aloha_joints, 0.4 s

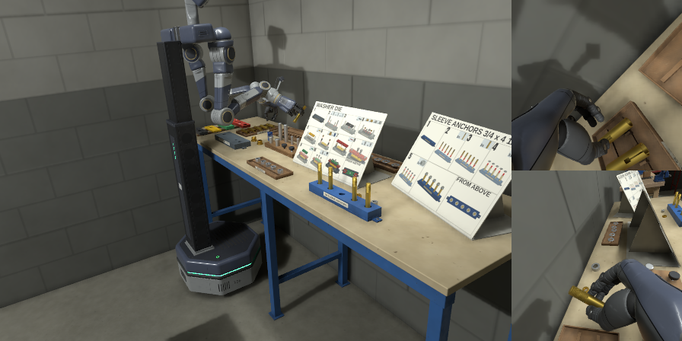R joints -31 -6 20 109 134 75 -59, 468 -292 160, 71 -3 -70, -5 -100 -1, 9, tips 14 33 124, 23 56 126, 6 57 125, -10 43 56, -22 42 51. L joints -34 13 3 85 149 73 -151, 489 75 66, -1 26 -97, -100 -2 1, 26, tips 15 -26 124, 24 -67 125, 6 -67 125, -10 -40 66, -22 -39 60. Torso joints 745. Base. Camera -667 -1919 595, 43 83 -35, 87 -48 -8
[-0.587, 0.234, 0.059, 1.481, 2.592, 1.279, -2.643, 0.27, 0.015, -0.026, 0.124, 0.024, -0.067, 0.125, 0.006, -0.067, 0.125, -0.010, -0.040, 0.066, -0.022, -0.039, 0.060, -0.545, -0.103, 0.350, 1.901, 2.334, 1.313, -1.022, 0.10, 0.014, 0.033, 0.124, 0.023, 0.056, 0.126, 0.006, 0.057, 0.125, -0.010, 0.043, 0.056, -0.022, 0.042, 0.051, 0.745, 0.000, 0.000, 0.000]

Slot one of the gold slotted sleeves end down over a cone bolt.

[-0.588, 0.233, 0.058, 1.462, 2.589, 1.263, -2.627, 0.27, 0.015, -0.026, 0.124, 0.024, -0.067, 0.125, 0.006, -0.067, 0.125, -0.010, -0.041, 0.066, -0.021, -0.040, 0.059, -0.545, -0.103, 0.350, 1.902, 2.334, 1.315, -1.023, 0.00, 0.016, 0.047, 0.119, 0.022, 0.048, 0.123, 0.006, 0.051, 0.122, -0.010, 0.042, 0.056, -0.022, 0.042, 0.051, 0.745, 0.000, 0.000, 0.000]
